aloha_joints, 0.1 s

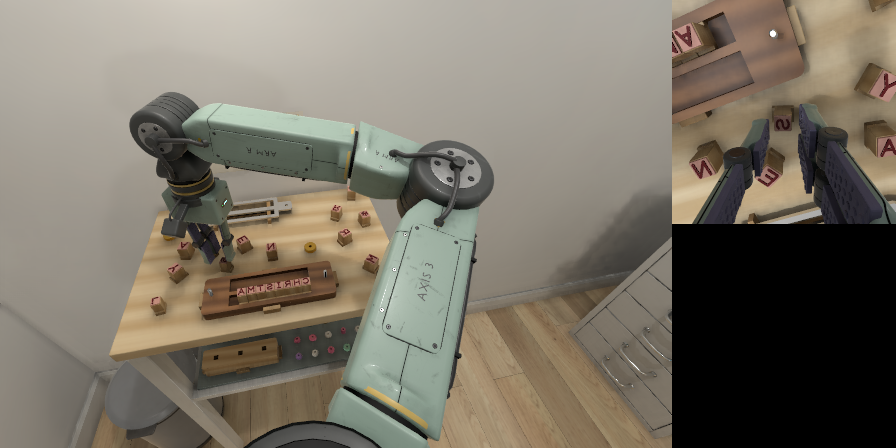R joints 41 103 -78 111 -73 97 -87, 651 125 55, 0 0 -100, 35 94 0, 24. Torso joints 583. Base. Camera 237 -16 478, 72 -14 -68, -19 -98 0
[0.720, 1.800, -1.354, 1.946, -1.282, 1.686, -1.516, 0.20, 0.583, 0.000, 0.000, 0.000]

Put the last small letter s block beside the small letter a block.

[0.720, 1.797, -1.357, 1.948, -1.286, 1.683, -1.515, 0.20, 0.583, 0.000, 0.000, 0.000]
